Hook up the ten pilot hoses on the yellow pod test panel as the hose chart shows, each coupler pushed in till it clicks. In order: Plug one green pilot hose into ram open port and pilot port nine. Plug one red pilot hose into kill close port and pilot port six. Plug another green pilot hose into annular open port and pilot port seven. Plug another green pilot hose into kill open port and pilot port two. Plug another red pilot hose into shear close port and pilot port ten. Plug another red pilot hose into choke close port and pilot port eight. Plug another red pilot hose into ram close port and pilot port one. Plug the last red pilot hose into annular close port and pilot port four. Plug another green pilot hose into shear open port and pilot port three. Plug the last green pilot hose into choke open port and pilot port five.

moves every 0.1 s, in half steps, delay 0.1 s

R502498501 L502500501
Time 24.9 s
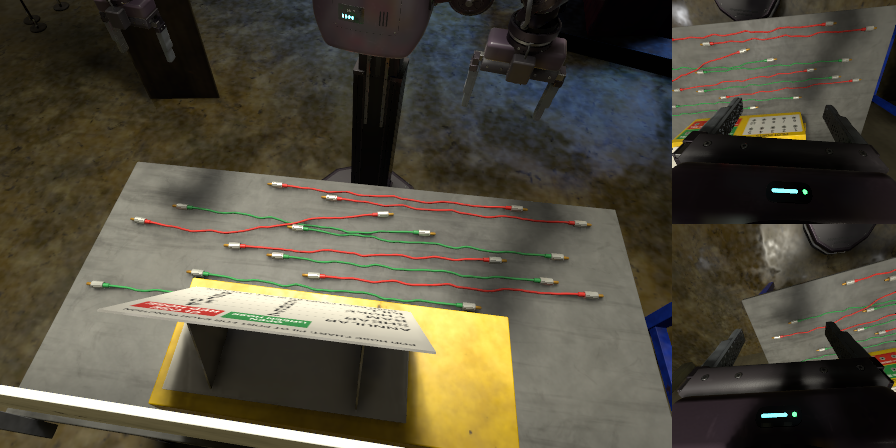C557 R391641457500600500595500470110e415563529 L569624390500600500595500470110e607556457

B503499502
B512497507
R502500501 L502500501 B523495515
B532493521
B539492525
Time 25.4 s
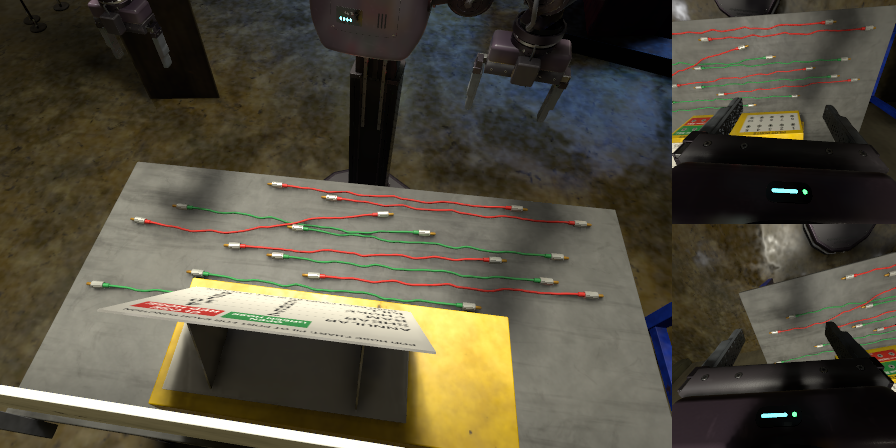C557 R390641448500600500596500473110e413563522 L570624387500600500596500473110e605556453

B544491528
B544490528
B540491526
B534493522
B525495517
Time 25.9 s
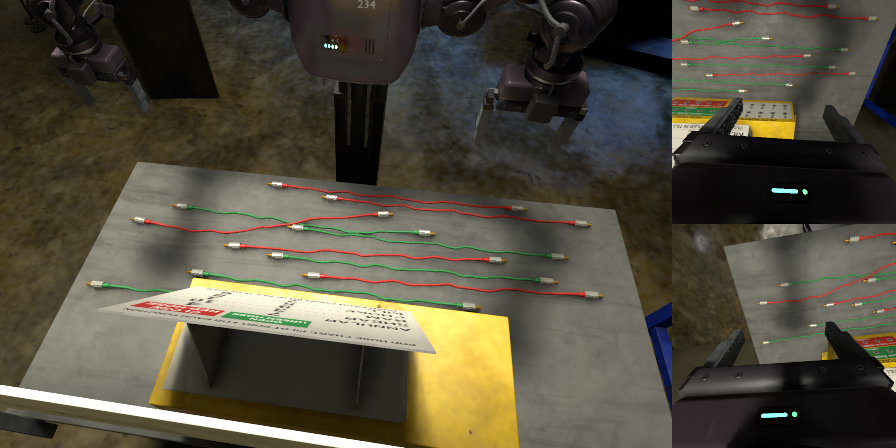C557 R386642412500600501599500483110e402563490 L571625369500600501599500483110e600556442

B515497510
hold
hold
R501498506 L501498506
hold
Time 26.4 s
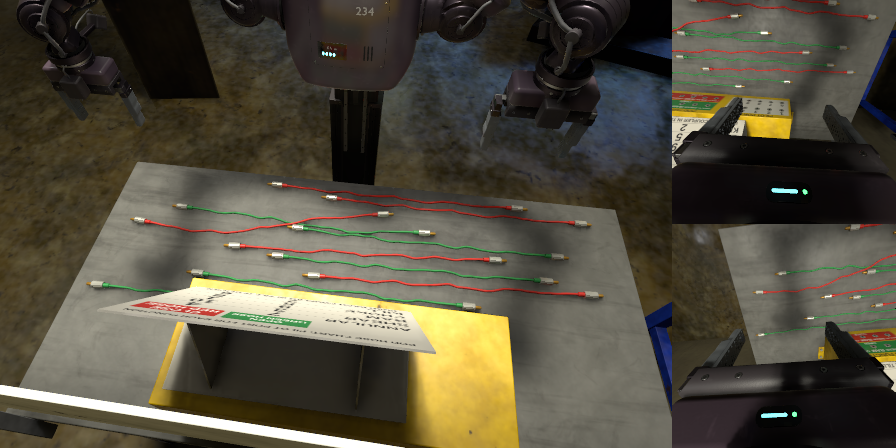C557 R386641405500600500599500485110e399563481 L573624367500600500599500485110e600556439

hold
hold
hold
hold
hold
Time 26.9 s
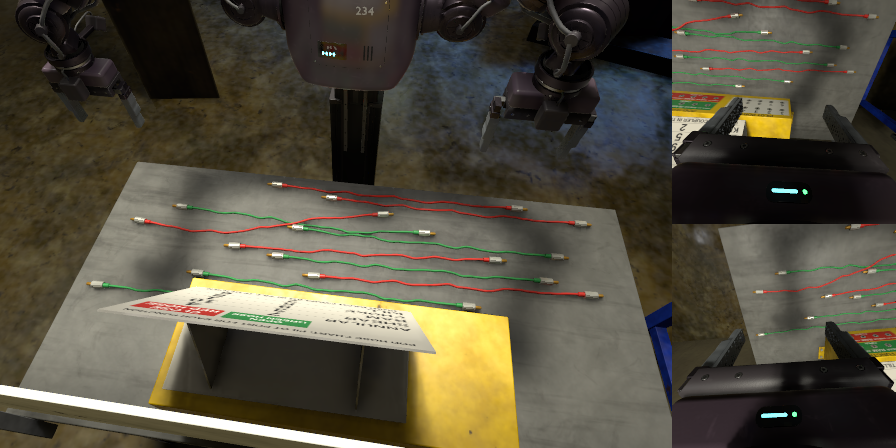C557 R386642405500600500599500485110e399563480 L572624366500600501599500485110e599556438

R502496504 L502496504
R502486501e500486493 L502486501e495486492
R500470500e500468493 L500470500e497468493
R502454501e502456494 L502456501e496456495
R502448504e503454495 L502450504e492454497
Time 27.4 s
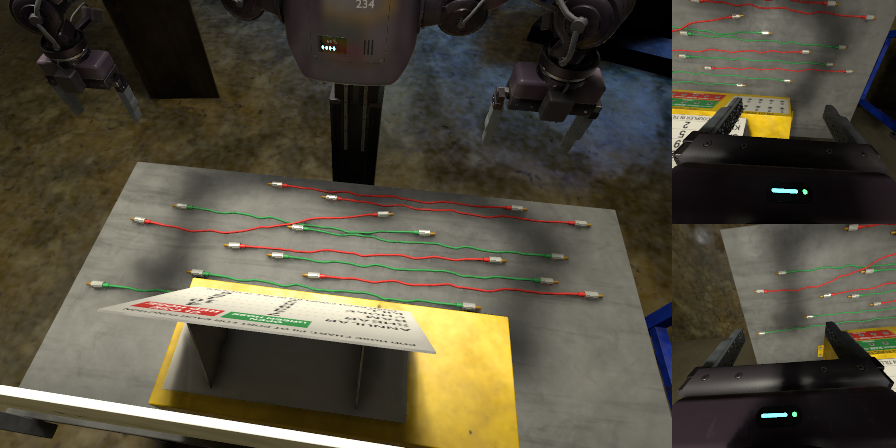C557 R386637405500600500599500485110e399560480 L572619366500600500599500485110e599553438

R501446506e505454496 L501448506e492456497
R501454503e502458494 L502456504e494458494
R502462501e498460492 L502462501e497460493
R502474501e494466494 L502474501e504466493
Le504482493
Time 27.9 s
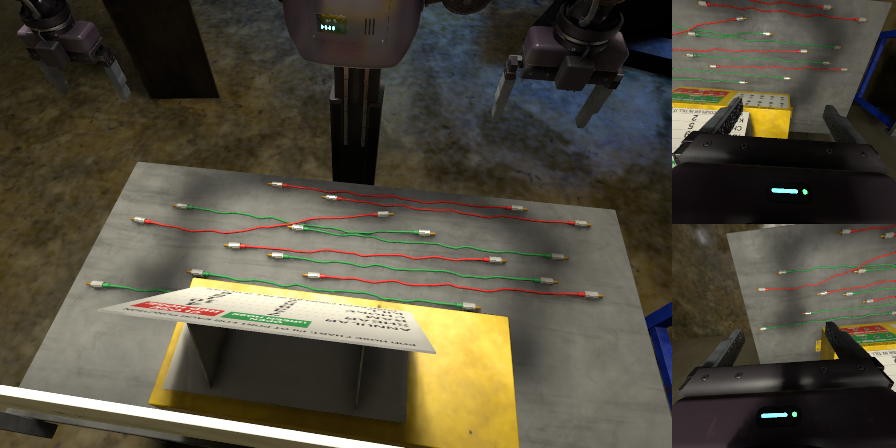C557 R386624405500600500599500485110e399546480 L572607367500600500599500485110e599539438

hold
hold
hold
hold
R489512514498494503460 L512524503496508502460e511504509
R476530527496486507460 L524552503492518502460e534518517
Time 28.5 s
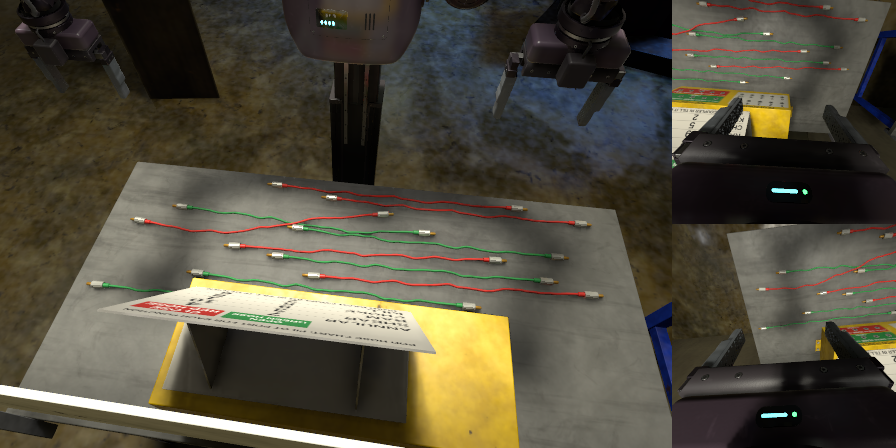C557 R386624405500600500599500485110e399545480 L572607367500600500599500485110e599539438

R466546535494480510460 L535574505487526501460e557536515
R462556537494476513500 L541590507485532502500
R463560536496474514500 L542598505485534502500
R466560531496472514460 L540600504486534500460
R468558524494472513460 L536598504485534498460
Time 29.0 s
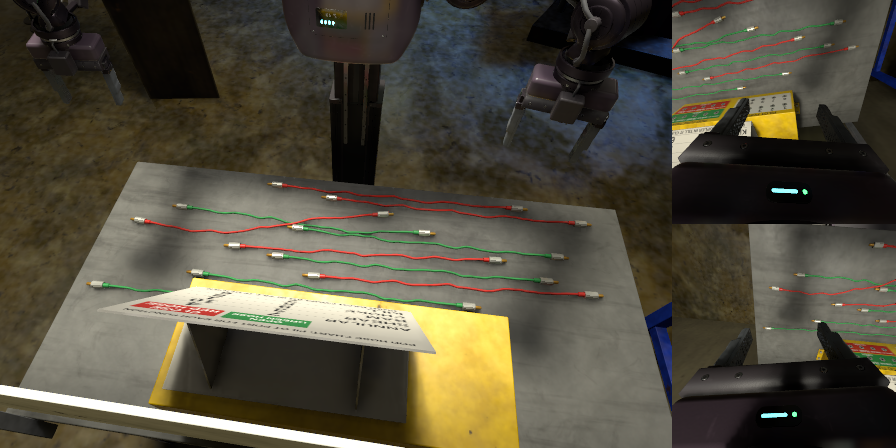C557 R376637413491599495599509505082e394552490 L581628367497599490592499461085e615549443

R468558520494472513464 L533594504486534496470e550564511
R472558518497472512500 L529590507485534493500
R474556514497474512500 L525590509484534492500
R479554508497474512500e493508496 L521586508483532489500
R481554504499472513500 L516580508484530488500
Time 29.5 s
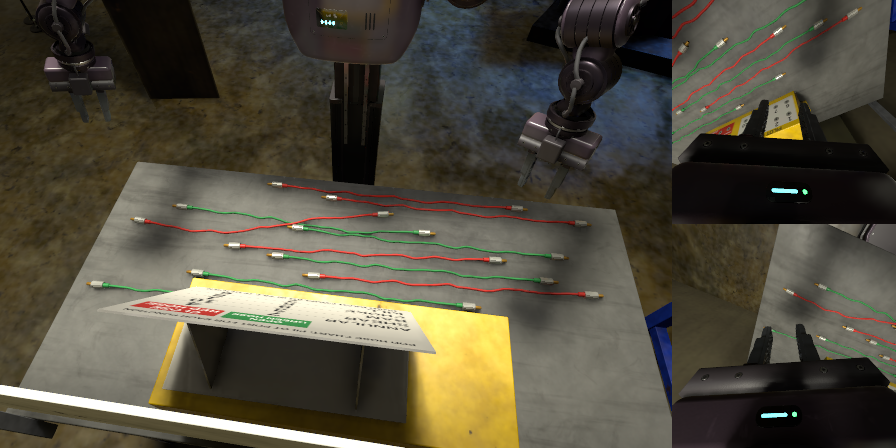C557 R368656418482597487592522532031e391557495 L590657368496597476572487432041e629569447

R482554498500472512500 L512576508484530485500
R484554495501472510500 L506572506482528484500
R485554490501472510500 L497568505481528481500e506520487
R487554487500470512500 L492562505481526481500
R490552482501470510500 L481560504481524481500
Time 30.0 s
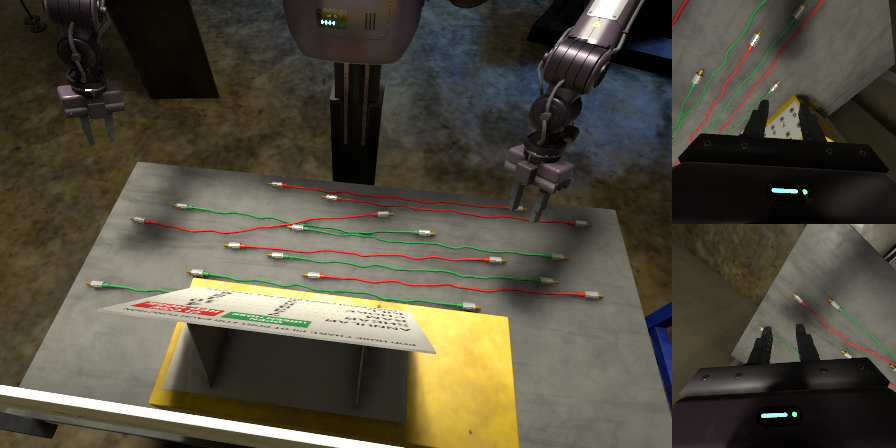C557 R363670416476596482579530554031e388562491 L592676369501593463549467419041e631574446

R492550479501472510500 L473556502481524478500
R494550472502472511500 L460554500479524477500
R494548468504472509500 L450552497479522477500
R496542469505474508500 L444544495483518478500e506674528
R496538469505478508500 L438536493490516479500e487668525
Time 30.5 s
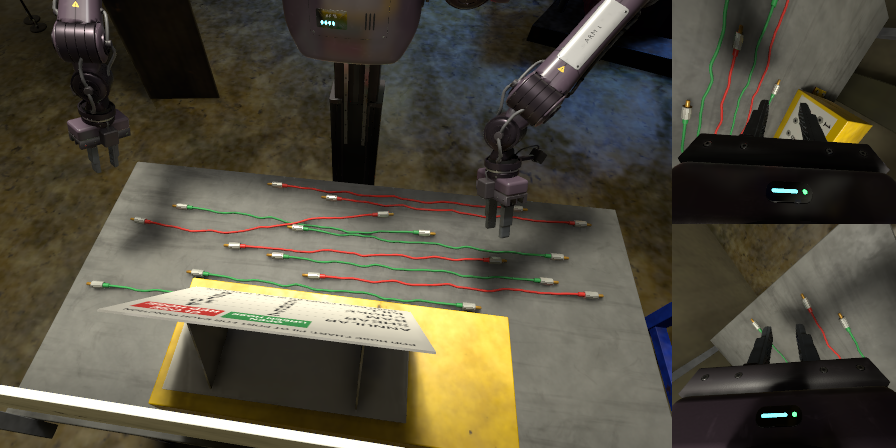C557 R361684409473594477558534574031e381573484 L582692369508583445521445419041e635598443

R497538467504478509500 L425534490491516480500
R497542460506474509500 L410534488496518481500
R494540458508476510500 L409532487503516481500
R491534466506482509500 L420524484505516484500
R495530471507482507500 L430520486506514487500
